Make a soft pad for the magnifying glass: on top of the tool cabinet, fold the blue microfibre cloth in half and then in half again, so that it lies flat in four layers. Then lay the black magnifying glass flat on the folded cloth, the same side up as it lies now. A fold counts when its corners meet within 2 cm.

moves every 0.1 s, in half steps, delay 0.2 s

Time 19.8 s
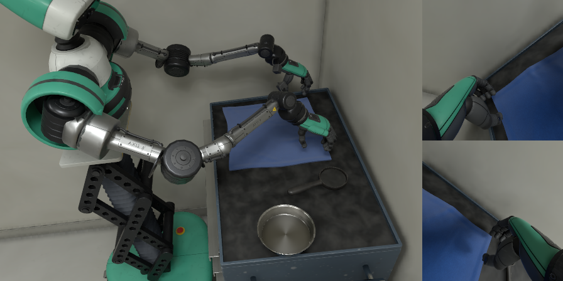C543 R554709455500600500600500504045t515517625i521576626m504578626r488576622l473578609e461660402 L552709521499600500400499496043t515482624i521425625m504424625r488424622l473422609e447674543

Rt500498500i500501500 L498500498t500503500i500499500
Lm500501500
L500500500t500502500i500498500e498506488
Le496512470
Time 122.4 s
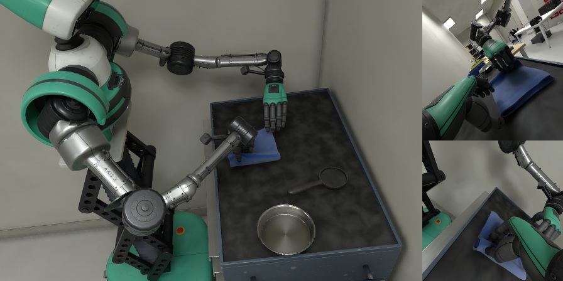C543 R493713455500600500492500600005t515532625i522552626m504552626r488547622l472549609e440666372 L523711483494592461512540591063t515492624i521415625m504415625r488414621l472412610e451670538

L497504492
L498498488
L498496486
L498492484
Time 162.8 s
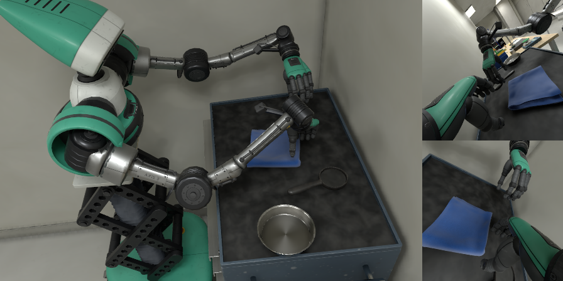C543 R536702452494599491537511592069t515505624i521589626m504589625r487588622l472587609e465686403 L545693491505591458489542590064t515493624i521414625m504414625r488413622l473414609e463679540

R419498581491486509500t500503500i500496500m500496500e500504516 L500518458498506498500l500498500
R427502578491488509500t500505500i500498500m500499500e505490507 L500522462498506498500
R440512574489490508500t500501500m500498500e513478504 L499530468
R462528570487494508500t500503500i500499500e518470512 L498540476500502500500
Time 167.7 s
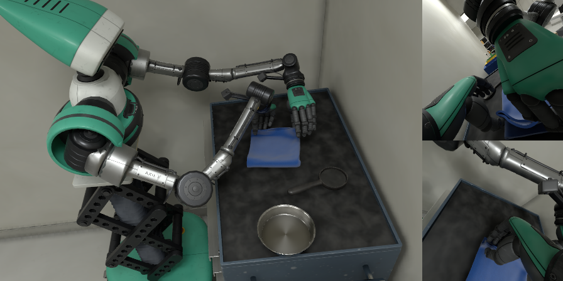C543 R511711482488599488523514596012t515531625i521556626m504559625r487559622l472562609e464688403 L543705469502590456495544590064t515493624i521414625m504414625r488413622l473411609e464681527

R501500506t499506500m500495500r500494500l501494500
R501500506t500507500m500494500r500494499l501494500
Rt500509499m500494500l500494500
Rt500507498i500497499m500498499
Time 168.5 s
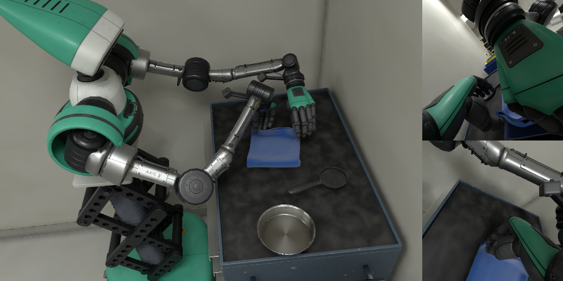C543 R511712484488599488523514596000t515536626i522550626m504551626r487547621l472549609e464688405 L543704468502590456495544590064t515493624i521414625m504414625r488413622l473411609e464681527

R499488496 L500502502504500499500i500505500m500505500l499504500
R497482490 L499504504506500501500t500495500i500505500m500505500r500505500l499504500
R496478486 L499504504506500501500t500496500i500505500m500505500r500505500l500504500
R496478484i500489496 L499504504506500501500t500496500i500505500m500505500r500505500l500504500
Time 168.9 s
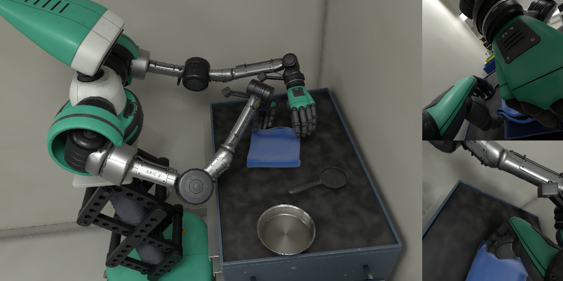C543 R511710484488599488523514596000t514537626i520550625m504551626r487547621l472549609e464687404 L543705468502591458495542590054t515488624i521419625m504418625r488418622l473415609e464681527

R496480486 L499504504506500499500t500496500i500505500m500505500r500505500l500504500
R496486488 L499502504506500499500t500496500i500505500m500505500r500505500l500504500
R499490492 L499502504506500501500t500496500i500505500m500505500r500505500l500504500
R499494496 L499502504506500501500t500496500i500505500m500505500r500506500l500504500
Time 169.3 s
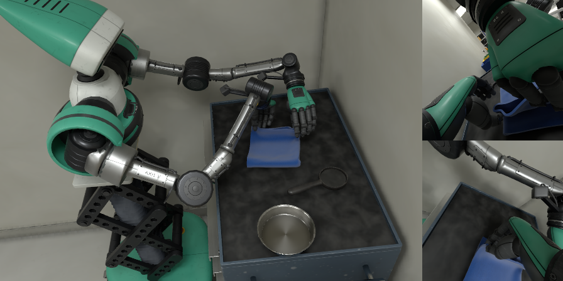C543 R510706480489599489523514596000t515537626i522549625m504551626r487547621l472549609e464686402 L543706470502592462495538592043t515483624i521425625m504425625r488424622l472420609e464680527

L499504504506500501500t500496500i500505500m500505500r500505500l500504500
R500500500 L499504504506500499500t500496500i500505500m500505500r500506500l500504500
R500502500 L501502504506500499500t500496500i500505500m500505500r500506500l500504500
R500502502 L501502504506500501500t500496500i500505500m500505500r500506500l500505500
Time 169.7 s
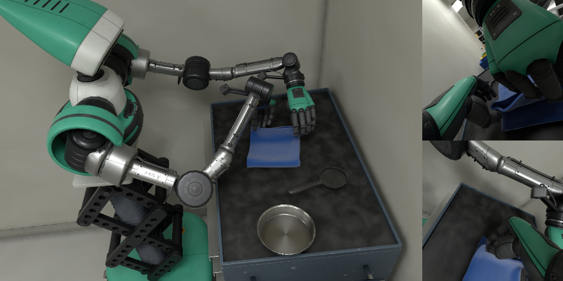C543 R510705480488599488523514596000t515537626i522549625m504551626r487547621l472549609e464686402 L543707471501594466494534594032t515478624i521432626m504431625r488431622l472425609e464680527

R501504504 L499502504506500501500t500496500i500506500m500505500r500506500l500505500
R501506506 L499502504506500499500t500496500i500506500m500505500r500506500l500505500
R499506506 L499502504506500499500t500495500i500506500m500505500r500506500l500505500
R499506504 L499500504t500495500i500506500m500505500r500506500l500505500
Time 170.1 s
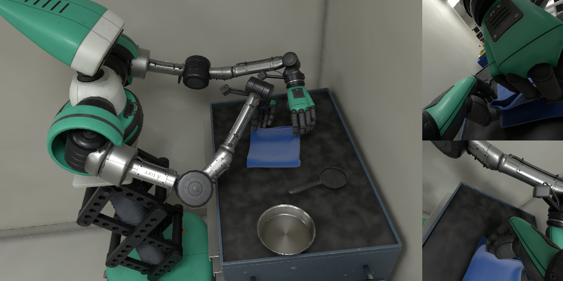C543 R510706480488599488523514596000t515537626i522549625m504551626r487547621l472549609e464686402 L543708472501596470494530595020t515474624i521439626m504438625r488439622l472432609e464679527

R501506504 L499500506t500495500i500506500m500505500r500506500l500506500
R501508504 L499502506t500495500i500506500m500505500r500506500l500506500
R501506506 L499502504t500495500i500507499m500505500r500506499l500506500
R501506504 Lt500495500i500507498m500505500r500506499l500506500
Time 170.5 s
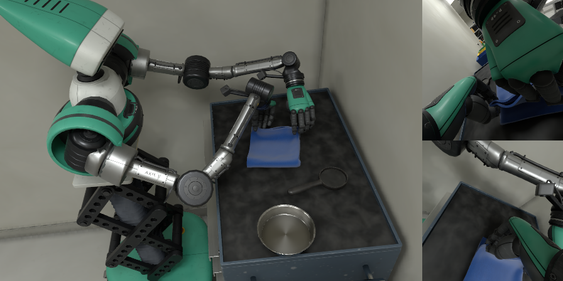C543 R510707481488599488523514596000t515537626i522549625m504551626r487547621l472549609e464686403 L543708473502596473494528596008t515468624i521446626m504444625r488446622l472438609e464679528

R500504502 L500500502t499493500m500505500l500506500
R500504502 Lt499496499m500506499r500502500l500506500
R500502502 L500500500t500492498i499505498m500502499l501506500
Lt501486496i498509497m500503498
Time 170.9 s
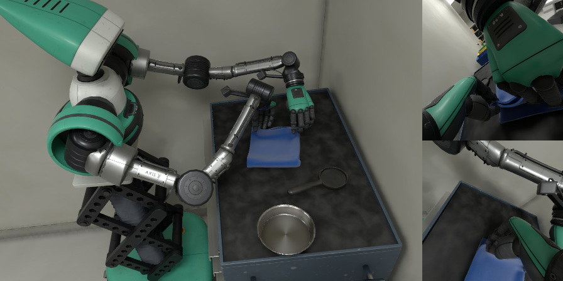C543 R511709482488599488523514596000t515537626i522549625m504551626r487547621l472549609e464687403 L543708474502596472494528596002t515466626i522449626m504449626r488453621l472446610e464680528

R498500500 Lt501480494i498512496m500504498
hold
R500500500
Lt502480493
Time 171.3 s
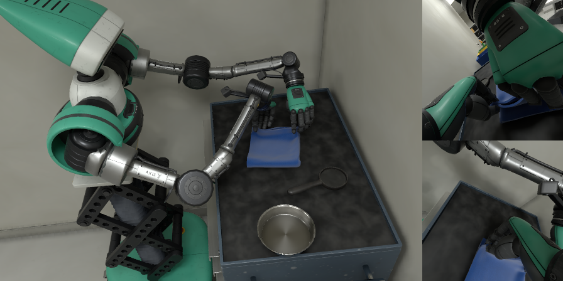C543 R510709482488599488523514596000t515537626i522549625m504551626r487547621l472549609e464687403 L543708473502596472494528596001t515466626i521450626m503450626r488453621l473451610e464680528

Lm501505497
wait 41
R497490492 L497490490
R495482482 L495480482
R494474475 L494472475
R492470471 L493466469
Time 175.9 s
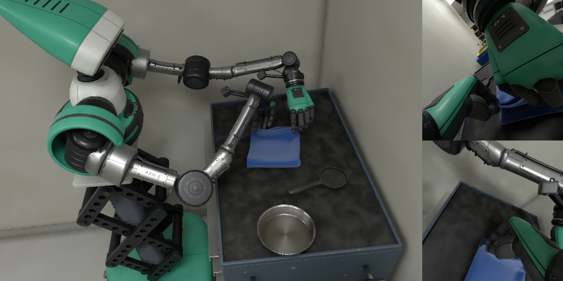C543 R510708481489599488523514596000t515537626i522549625m504551626r487547621l472549609e464687403 L542707472502596472494528596000t515466625i521450626m504451625r488453621l473451610e464680528

R491468469 L493464467
R491468469 L496466470e507484493
R494472473 L496470474e506482499
R495478481 L497476480e506486499
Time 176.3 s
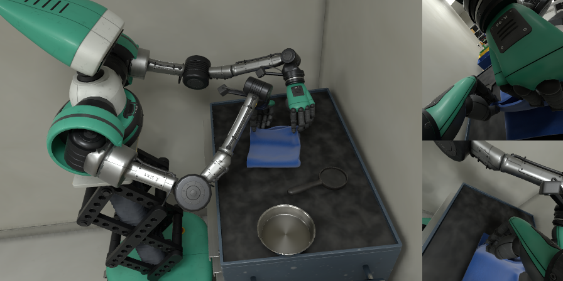C543 R509702475489599489523514596000t515537626i522549625m504551626r487547621l472549609e464686399 L541700466502596472494528596000t515466625i521450626m504451625r488453621l473451610e465678525

R496488488 L496486488
R499496496
hold
hold
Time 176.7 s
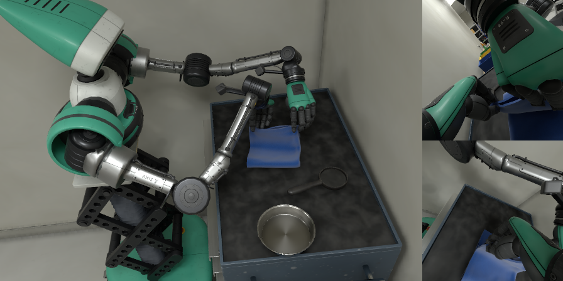C543 R508698471489599488523514596000t515537626i522549625m504551626r487547621l472549609e463684396 L541696462502596473494527596000t515466625i521450626m504451625r488453621l473451610e466675525

hold
hold
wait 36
R495478481 L495480482e506486499
R490456461 L492460463e507474493
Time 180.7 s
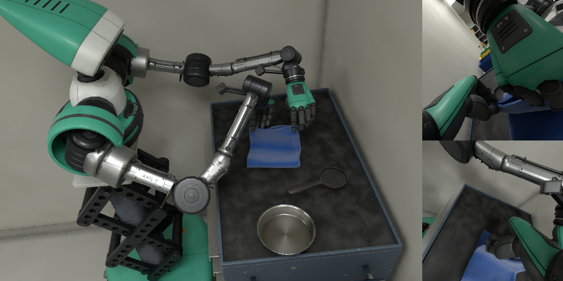C543 R508698471488599488523514596000t515537626i522549625m504552626r487547621l472549609e464684396 L541697462502596472494528596000t515466625i521450626m504451625r488453621l473451610e465676525

R486440445 L490444449e508462487
R485438438 L488442443e510456484
R485444438 L487444441e508454483
R485454442e489470455 L488454445e505456481
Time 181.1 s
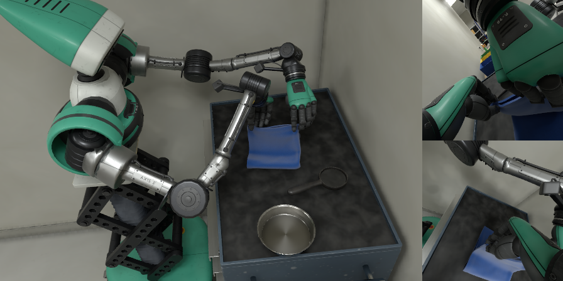C543 R506689463489599489523514596000t515537626i522549625m504551626r487547621l472549609e463682392 L539688454501596473495527596000t515466625i521450626m504451625r488453621l473451610e467671524

R488464449e489464451 L491464451e503462481
R492476461e489474463 L492476463e502472486
R499500490 L499500490e501492504
R505522519 L505520519e501508522
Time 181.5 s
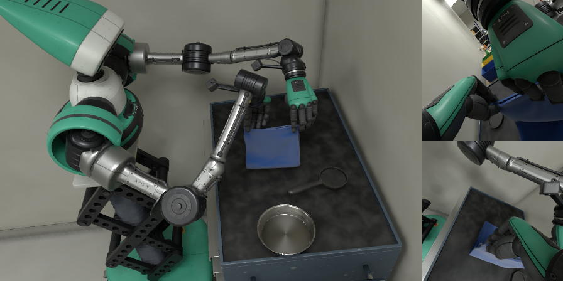C543 R504680451489599488523514596000t515537626i522549625m504551626r487547621l472549609e461676382 L536679443501596473495527596000t515466625i521450626m504451625r488453621l473451610e468661520

R508540543 L508538541e501522534
R512544551 L509542549
R510546553 L509546549
R509544549 L509544547
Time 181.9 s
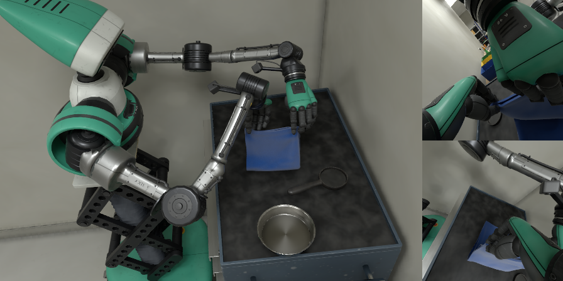C543 R505685456488599488523514596000t515537626i522549625m504551626r487547621l472549609e461677383 L537684447501596473495527596000t515466625i521450626m504451625r488453621l473451610e468662523

R508542543 L508540541
R508534537 L507532535
R504520524 L503520522
hold
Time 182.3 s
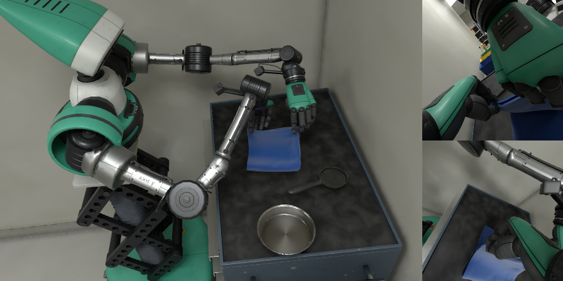C543 R507695465488599488523515596000t515537626i522549625m504551626r487547621l472549609e463680389 L539693457501596472494528596000t515466625i521450626m504451625r488453621l473451610e467668529

hold
hold
hold
hold
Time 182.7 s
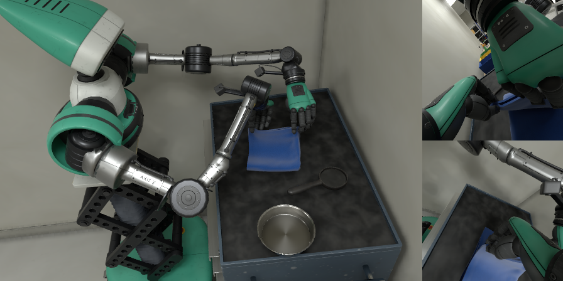C543 R507696468488599488523514596000t515537626i522549625m504551626r487547621l472549609e463681391 L540695459501596472495528596000t515466625i521450626m504451625r488453621l473451610e467669530

hold
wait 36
R501498506 L501498506
R502498512 L502496514
R503496518 L505496519
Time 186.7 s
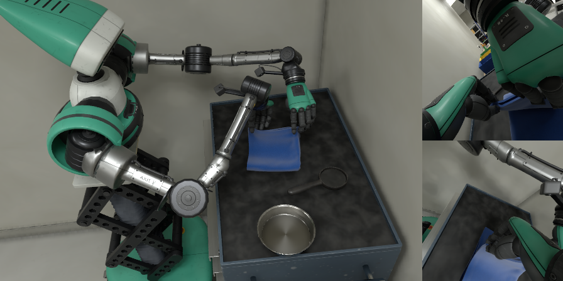C543 R507696468488599488523514596000t515537626i522549625m504551626r487547621l472549609e463681391 L540695459501596472495528596000t515466625i521450626m504451625r488453621l473451610e467669530

R503496520 L503496522
R505496518 L503496520
R502496516 L502496514
hold
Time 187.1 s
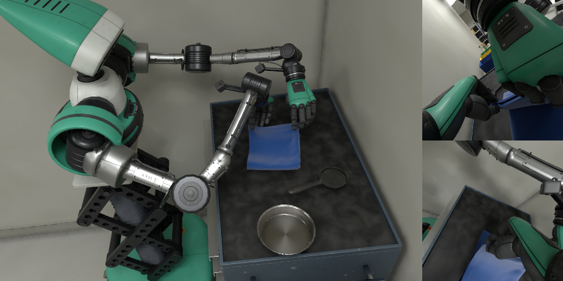C543 R508695471488599488523514596000t515537626i522549625m504551626r487547621l472549609e464680393 L541694463501596472494528596000t515466625i521450626m504451625r488453621l473451610e467669532

L500498502
hold
hold
hold
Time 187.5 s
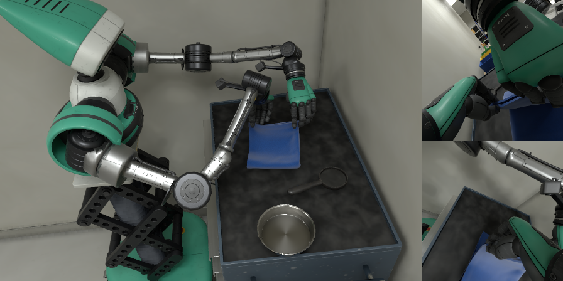C543 R508695473488599488523514596000t515537626i522549625m504551626r487547621l472549609e465680395 L541694464501596472495528596000t515466625i521450626m504451625r488453621l473451610e467669533

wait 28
R503512508 L501510506
R504524514 L502524514
R505534519 L503534522
R504538524 L504538524
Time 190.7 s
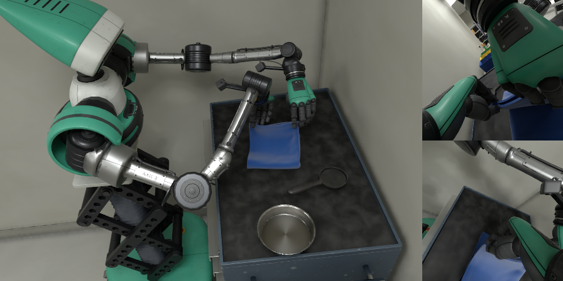C543 R509697473488599488523514596000t515537626i522549625m504551626r487547621l472549609e465680395 L541695465501596473495528596000t515466625i521450626m504451625r488453621l473451610e467669533

R505540523 L503536520
R505536519 L502532516
R503532518 L502530514
R502530516 L502526512
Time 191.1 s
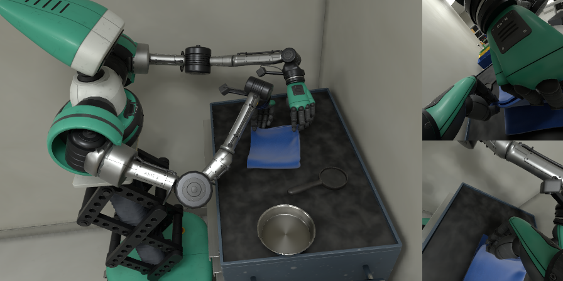C543 R510705478488599488523514596000t515537626i522549625m504551626r487547621l472549609e465683398 L542703469501596472495528596000t515466625i521450626m504451625r488453621l473451610e466672534

R502526514 L502522512
R502520512 L501518510
R501510508 L501510506
hold
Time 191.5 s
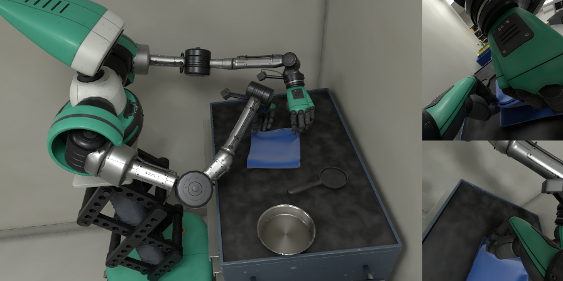C543 R510711481488599488523514596000t515537626i522549625m504551626r487547621l472549609e464685401 L542709472501596472495528596000t515466625i521450626m504451625r488453621l473451610e466674535

hold
hold
hold
hold
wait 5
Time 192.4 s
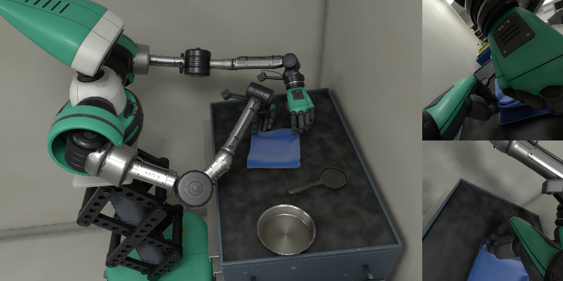C543 R510712482488599488523514596000t515537626i522549625m504551626r487547621l472549609e464686401 L543709472501596472494528596000t515466625i521450626m504451625r488453621l473451610e465675535

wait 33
R495478479 L495480482
R490454457 L493458465
R485436442 L488440449e507476491
R482430436 L488436443
R484426436 L487430441
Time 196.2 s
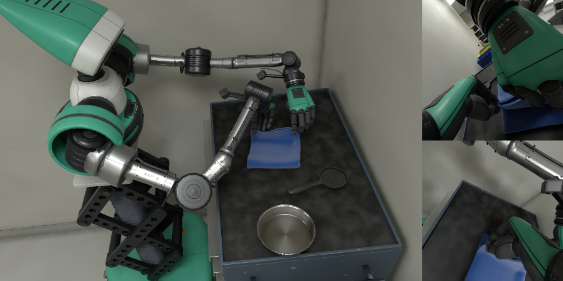C543 R509706476489599488523514596000t515537626i522549625m504551626r487547621l472549609e464685398 L542704468501596472494528596000t515466625i521450626m504451625r488453621l473451610e466674534

R487426439 L487430441
R487428439 L487432439
R487432439 L487436439
R485444438 L487444439
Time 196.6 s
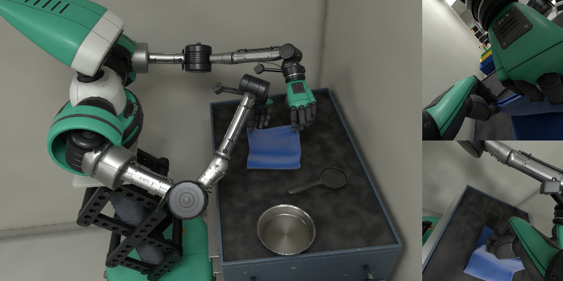C543 R506690463489599489523514596000t515537626i522549625m504551626r487547621l472549609e463680389 L539689455501596473495527596000t515466625i521450626m504451625r488453621l473451610e468667529

R488456443 L488456443e502460469
R492478463 L492478463e500470486
R496500488 L501500490e498490500
R505524518 L505522519e501510520
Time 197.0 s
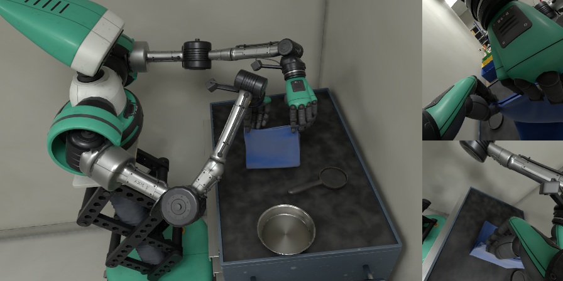C543 R504680451489599489523514596000t515537626i522549625m504551626r487547621l472549609e461676382 L536679443501596473495527596000t515466625i521450626m504451625r488453621l473451610e468659521

R510538541e504510516 L510536541e501520534
R512548553 L512546551
R510548557 L510546551
R510544553 L508542551
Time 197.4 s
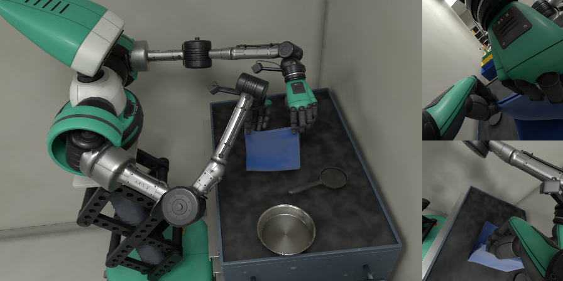C543 R505685455488599488523514596000t515537626i522549625m504551626r487547621l472549609e461677383 L537684447501596473494527596000t515466625i521450626m504451625r488453621l473451610e468659524

R509536549 L510536551
R509526547 L509526547
R506520544 L509520545
R508526539 L508526541
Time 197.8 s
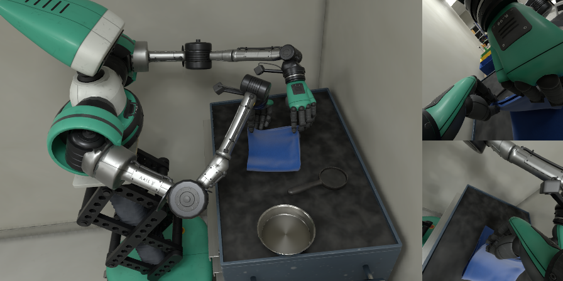C543 R507694466488599488523514596000t515537626i522549625m504551626r487547621l472549609e463680389 L540693458501596472495528596000t515466625i521450626m504451625r488453621l473451610e468665531

R507538533 L505536536
R507544531 L504542528
R506544527 L504542524
R504538524 L503536520
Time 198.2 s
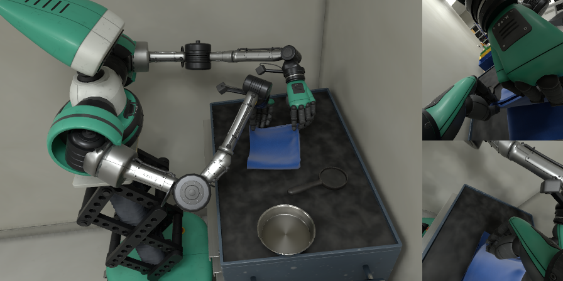C543 R508701474488599488523514596000t515537626i522549625m504551626r487547621l472549609e464682395 L541699466501596472495528596000t515466625i521450626m504451625r488453621l473451610e467668535

R503536520 L503532518
R503530518 L502528516
R502524514 L502522514
R501514508 L501514508
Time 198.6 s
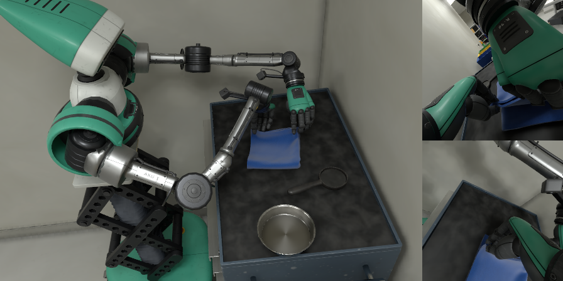C543 R509709479488599488523514596000t515537626i522549625m504551626r487547621l472549609e464685399 L542707470501596472494528596000t515466625i521450626m504451625r488453621l473451610e466672536

hold
hold
hold
hold
R500500500
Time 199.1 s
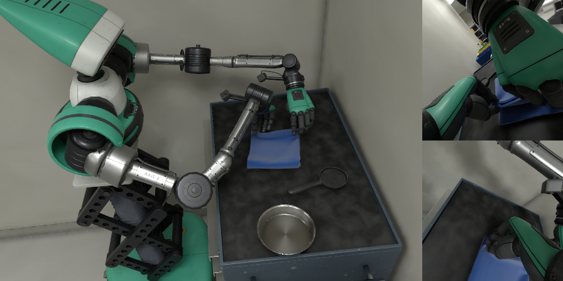C543 R510711481488599488523514596000t515537626i522549625m504551626r487547621l472549609e464686400 L542710472501596472494528596000t515466625i521450626m504451625r488453621l473451610e466673536

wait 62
R500500502t502518494i498492497m501496498r500502501l500502500 L500498502t502481494i499510496m500503498r500499500l499499500
R501500504t500498500i500511502m500513502r499514504l496514503 L501498504t501492497i500500499m500494500r499491501l499495500
R501498506t500468501i502540503m500535503r496543504l495537501 L501498506t500507499i500485501m500482501r499478501l498481501
R499498506t501452497i502550500m500545500r498549501l500548494 L501498506t500515499i500476500m501479500r499476501l499475500
R499498506t501458497i499539498m500540497r501540496l504536491 L501498506t500517499i499476498r501485500l501480499
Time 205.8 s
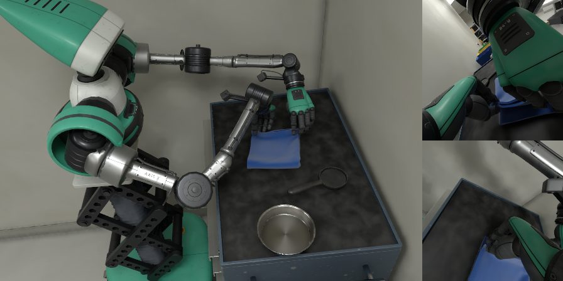C543 R510712481488599488523514596006t514536626i522554627m504559628r486557624l469558612e464686400 L542709472501596472495528596003t515466625i522450626m504447625r487447622l472448610e466673536

R501500506t500478496i497524495r504519496l503516494 L501500506t500511500i499486499m500490500r501491499
R501498506r503509497l502508496 L501500506t500503500i499496500m500495500l501495499
R501498506i499506498 L501498506
R501498506 L501498508
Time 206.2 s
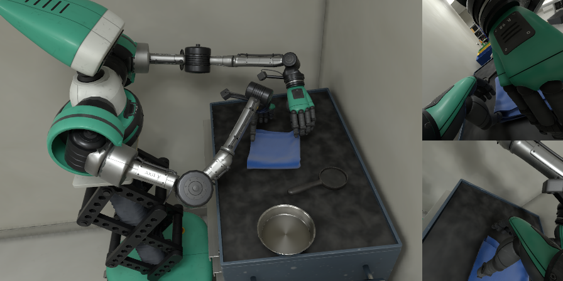C543 R510712483488599488523514596096t515489623i521602625m504605626r487604623l470601604e464686401 L543709473501596472495528596042t515482624i521424625m504426626r487426622l472424609e466672537

R501498508 L501498510
R502496512 L502494514
R502494514 L503488518
R502486514 L503480522
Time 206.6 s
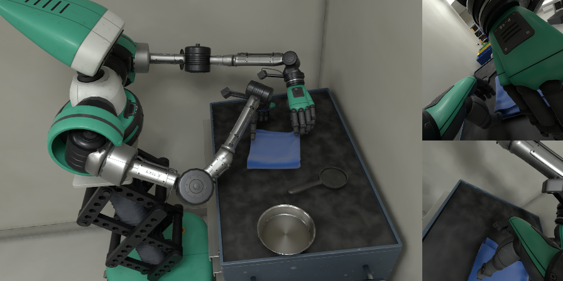C543 R510711484488599488523514596096t515488623i521606624m504606626r488607621l472603603e465686403 L543709475501596472495528596041t515481624i521425625m504425625r487425622l472422609e466672537

R502476512 L505470523
R503456504 L506454525e504470514
R503442492502502500500 L506442527
R513446462501504496500 L507448535498498500500
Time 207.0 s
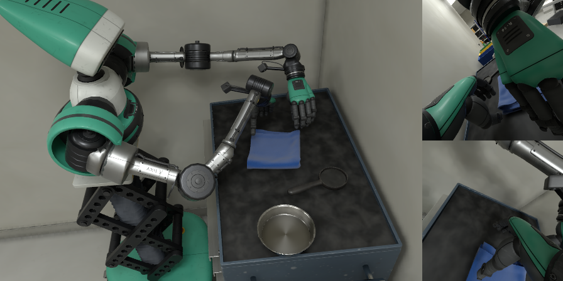C543 R511708487488599488523514596096t515488623i521606624m504606626r488607621l472603603e466684405 L544704480501596472494528596041t515481624i521425625m504425625r487425622l472422609e466670539

R522462432503506493500 L510462539496496501500
R531474408505508491500 L511478545496496501500
R535482398504510489500 L513484547496496499500
R543488397502512490500e478492434 L513486545494496499500
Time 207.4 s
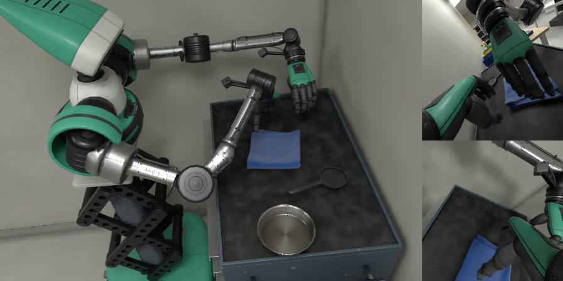C543 R514698477491599491527511596096t515488623i521606624m504606626r488607621l472603603e467681401 L546695488502596471493529595041t515481624i521425625m504425625r487425622l472422609e467665542

R553496405503512493500 L510486541494496501500
R569506417503510495500 L507486531496496501500
R580516426504510497500 L505486521498496498500
R587520431504512497500 L504486516498498498500
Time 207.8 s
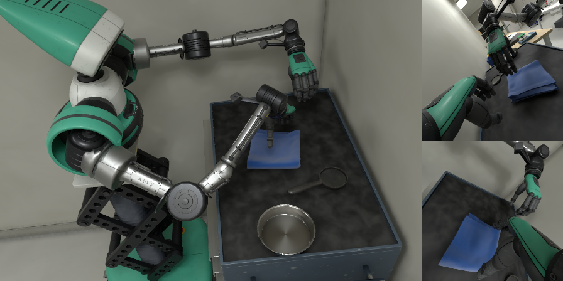C543 R525696456497600494535506593096t515488623i521606624m504606626r488607621l472603603e462680388 L548692497503594467490533594041t515481624i521425625m504425625r487425622l472422609e466662543

R587522433504512497500 L502486516496498501500
R587520435503512495500 L502484514496498501500
R585520435503512495500 L502484516496496501500
R577518444504510497500 L502486514
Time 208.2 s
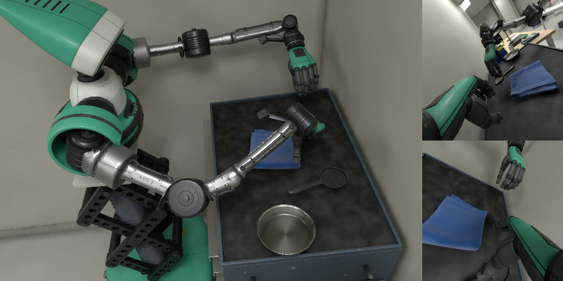C543 R544700442498600498543503590096t515488623i521606624m504606626r488607621l472603603e464677388 L549689500504593465488536593041t515481624i521425625m504425625r487425622l472422609e466661545

R562516454502508498500 L502490512498498498500
R537508474
R513502492500502498500
hold
